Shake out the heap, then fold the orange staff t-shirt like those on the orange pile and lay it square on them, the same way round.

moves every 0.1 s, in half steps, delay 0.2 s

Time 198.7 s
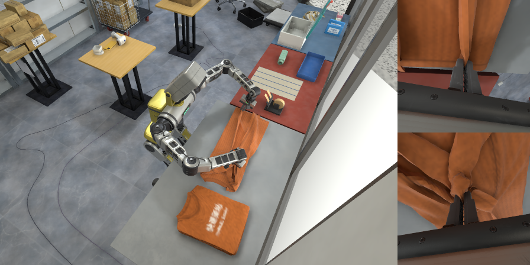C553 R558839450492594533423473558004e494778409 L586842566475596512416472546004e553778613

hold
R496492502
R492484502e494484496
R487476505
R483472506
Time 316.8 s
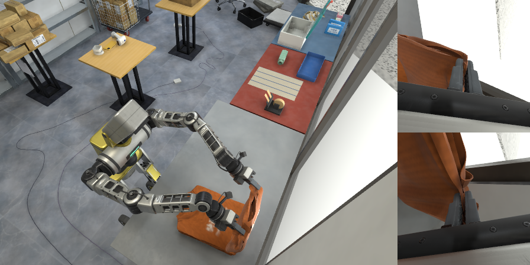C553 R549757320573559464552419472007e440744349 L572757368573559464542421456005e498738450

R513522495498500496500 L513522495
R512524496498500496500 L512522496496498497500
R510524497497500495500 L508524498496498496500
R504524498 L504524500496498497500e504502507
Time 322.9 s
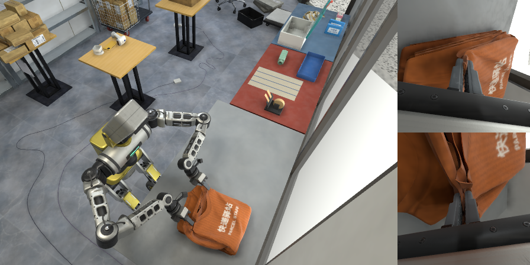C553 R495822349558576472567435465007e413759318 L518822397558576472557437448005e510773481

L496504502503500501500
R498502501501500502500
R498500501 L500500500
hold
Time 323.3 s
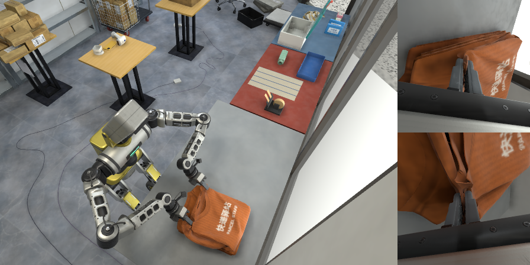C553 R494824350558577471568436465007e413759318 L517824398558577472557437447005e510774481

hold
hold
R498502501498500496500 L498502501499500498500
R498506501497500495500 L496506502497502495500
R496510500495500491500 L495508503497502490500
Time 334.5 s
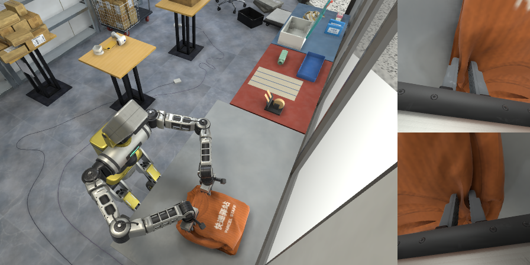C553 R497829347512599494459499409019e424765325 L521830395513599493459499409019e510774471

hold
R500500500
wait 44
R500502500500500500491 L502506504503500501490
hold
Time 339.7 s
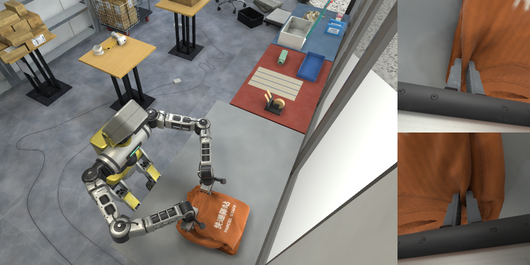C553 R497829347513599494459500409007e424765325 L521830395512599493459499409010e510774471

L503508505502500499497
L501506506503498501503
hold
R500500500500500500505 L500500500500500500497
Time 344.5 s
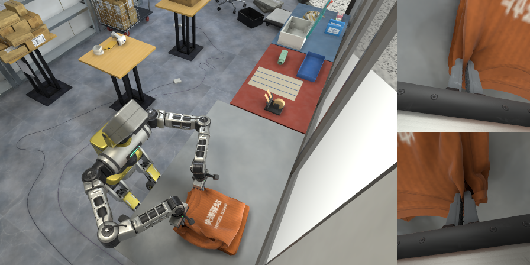C553 R484822350512599494459500409004e414761319 L511825398512599493459499409008e510772474

R501518497 L505514506
R498518496498500501510 L504512504502498499509
R498512496 L504508504
L502504504
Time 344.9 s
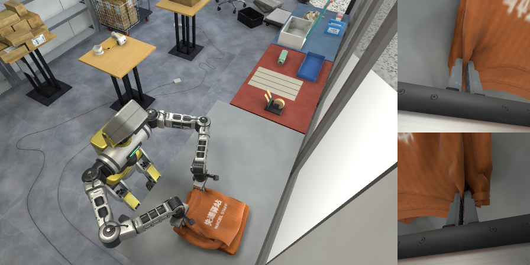C553 R485825350512599494459499409014e415762319 L511827399512599494459499409007e510774474

hold
R501498502500500500512 L500500500502500499514
hold
hold
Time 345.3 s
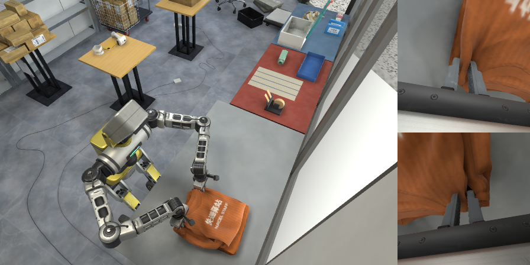C553 R485825350512599494459499409026e415763319 L512828399512599495459500409031e510774474

R500500500
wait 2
R500488500 L500486500
R500472500500500500505 L500472500500500500504
R500456500 L500458500
R502450499499500498509 L500452500499500498508
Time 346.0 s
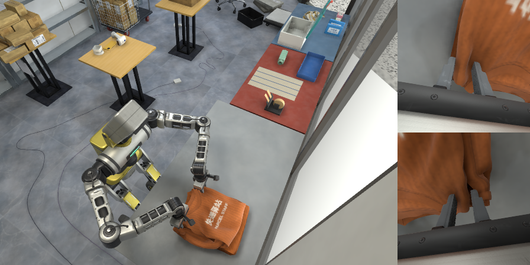C553 R485823350512599494459499409026e415761319 L512825399513599495459500409031e510772474

R510450497498500492500 L505450493496502493500
R520456495495502487505 L516454487494502488505
R541460488491504482500 L530456471491502482500
R563466484489502479506 L544460459491502478505
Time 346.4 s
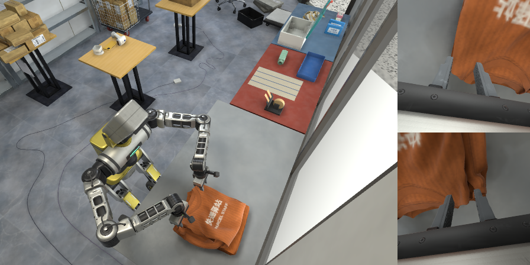C553 R486813350516598492459500409042e414757319 L513815398516598493459500409044e510767474

R577472479490502476500e524486517 L554468452490504476500
R580478477490502476500 L558476450489504474500
R576486477488502477500 L557486453488502477500
R570494478488502477504 L557494458488500477504
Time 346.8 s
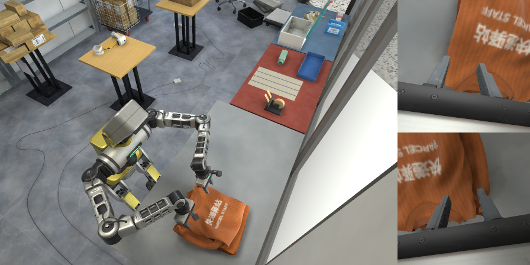C553 R500806345532594485457500410048e419754323 L523807389532593485457500410049e509764468

R567498477490500476500 L556498460488500477500
R566500475490500476500 L556500460489500479500
R567502473488500477500 L559504461489500479500
R565504474489500479500 L560506463489500479500
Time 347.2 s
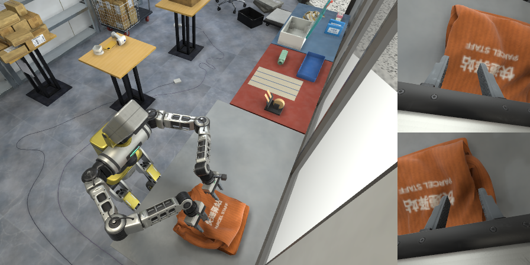C553 R516804340547585477456500410052e424756326 L535805379548585477456500410053e508764463

R558506477490500480500 L553506468490500480500
R550506479492500484503 L545506473492500484503
R537508484494500488500 L535506480494500488500
R526506489495500491500 L524506486495500491500
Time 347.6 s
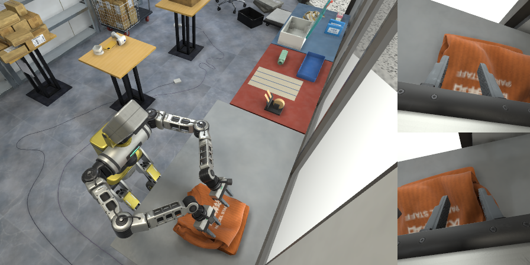C553 R530805335559575470456500410052e429760329 L548806372560575471456500410053e507767459

R513504495497500495500 L512504492
L504500498
hold
R500500500
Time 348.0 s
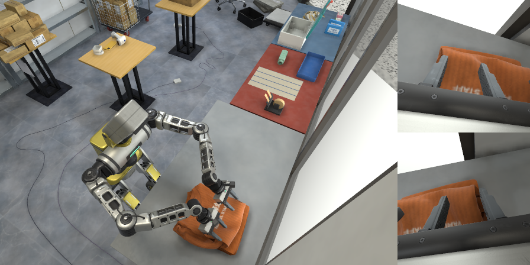C553 R534806333563571468456499410055e430761330 L552807369563571470457500410056e507768457

hold
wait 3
R504504500 L505504497
R508510498500500500503 L510510497500500500503
R514516497 L514516497
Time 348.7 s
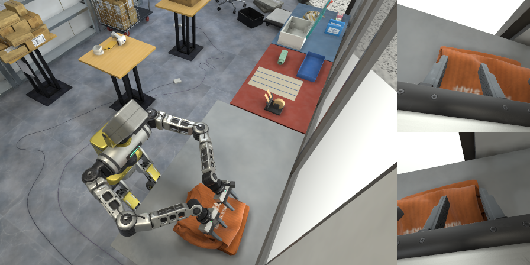C553 R535806333563571468456499410055e431762331 L552807369563571470457500410056e507768457

R516520496 L517520498
R515526499 L514524497
R513528500 L513526498
R510528497 L508528498
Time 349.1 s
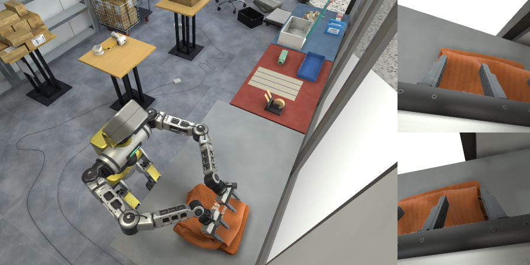C553 R538810332563571468456499410058e433765333 L556811368563571470457500410059e506770456

R504530498 L504528498
R502532499 L502530499
R502532499 L500530500
R500534500e502510504 L500532500e498510496
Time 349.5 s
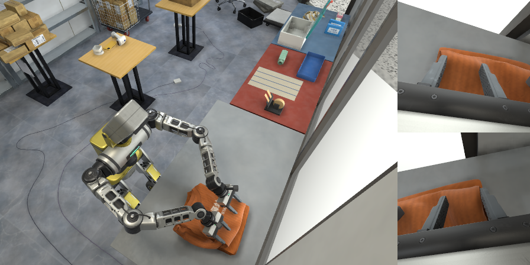C553 R539816332563571468456499410058e435768335 L557817368563571470457500410059e506773455

R500534500 L500532500e498508496
R502530499 L500528500
R500526500 L500524500
R500518500 L500520500
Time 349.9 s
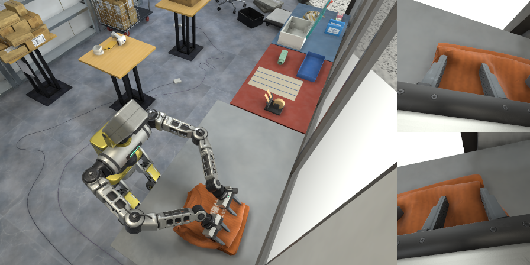C553 R539824332563571468456499410058e435771336 L557824368563571470457500410059e505776454

R500514500 L500516500
hold
R500506500
hold
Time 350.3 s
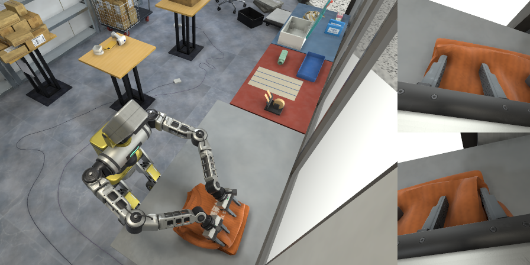C553 R540827332563571468456499410058e436773336 L557828368563571469457500410059e505777454

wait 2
R500504500 L502504499
R500506500 L502506499
R502510499 L502510499
R502512499 L503512501
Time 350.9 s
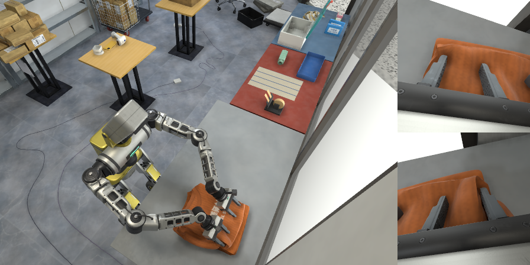C553 R540827332563570468456499410058e436773336 L557828368564571469457500410059e505778454

R502514499 L502512499
R502516499501500502500 L502514499
R502516499 L502516499
R502518499
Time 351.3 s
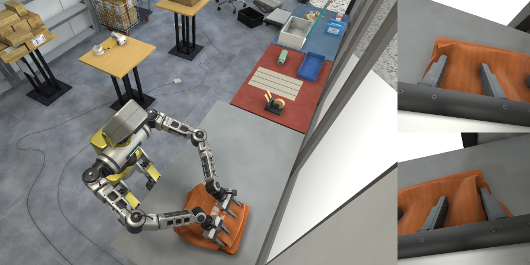C553 R540828332564570468456500410057e436774336 L557828368564571469457500410059e505778453

L502516499
hold
L502516499503500501500
hold
hold
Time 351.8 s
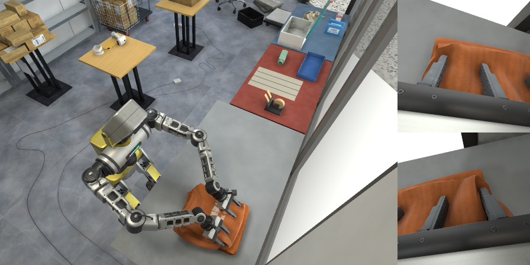C553 R540828332564570469456500410057e436774336 L557828368564570469456500410059e505778454

R501510502499500503497 L504508503502500504497
R503502505499500503492 L504500504502500504490
R505490509 L504488507503500501500
R505478509499500503495 L505476511502500499496
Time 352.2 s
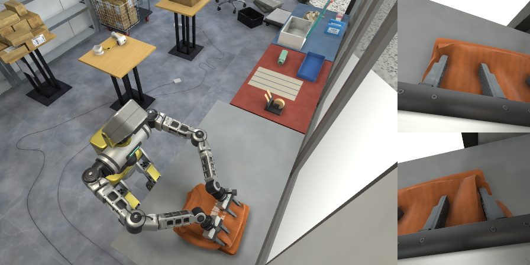C553 R540828333564570469456500410049e436773336 L558828368563571469456500410049e505778454

R503466510 L505464509
R501460506501500502497 L498460505500500500497
R499456503 L496458502
R496458502 L498458501
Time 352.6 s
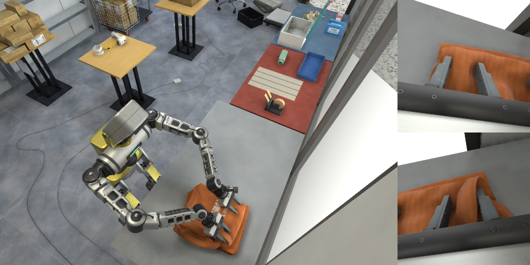C553 R541821334563571469456500410041e436770336 L558821370564571469456500410042e506774457

R496462502 L498464501
R496470502 L496470502
R498478501 L498478501
R500484500500500500503 L500484500500500500503
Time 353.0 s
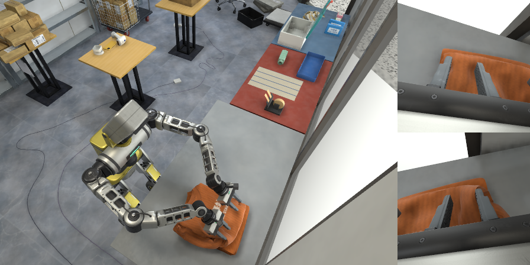C553 R540813335563571469456500410041e435766335 L557813370564571469456500410042e507771457

R500492500 L500492500
hold
L500500500
hold
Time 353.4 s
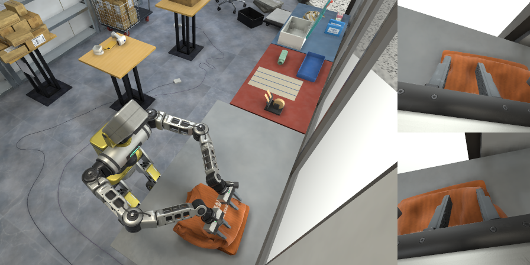C553 R540811335563571469456500410044e435765335 L557811370564571469456500410045e507770458

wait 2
R504506496500500500494 L504506496500500500494
R508512489500500500483 L511512490500500500483
R512518485 L517518485
R512524485500500500496 L516522483500500500496
R508530489 L511530490
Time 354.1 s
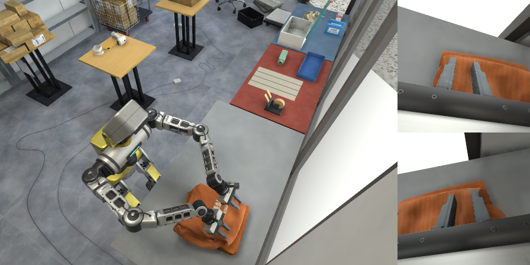C553 R541812333563571469456500410027e436766336 L559813369564571469456500410028e506771455

R502534495 L504536496
R502538499 L502538499
R500540500 L500540500
R500538500 L500540500
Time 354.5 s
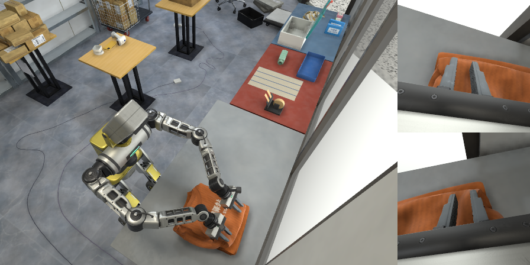C553 R543819331563571469456500410023e437770338 L561819367564571469456500410024e505775452

R500532500 L500534500
R500526500 L500528500
R500518500 L500520500
R500512500 L500514500
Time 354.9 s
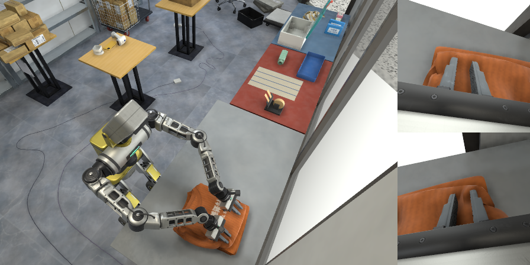C553 R543827331563571469456500410024e438774339 L561827367564571469456500410024e504778451

R500508500
R500500500 L500504500
R500490500 L500494500
R500478500e501480497 L500482500
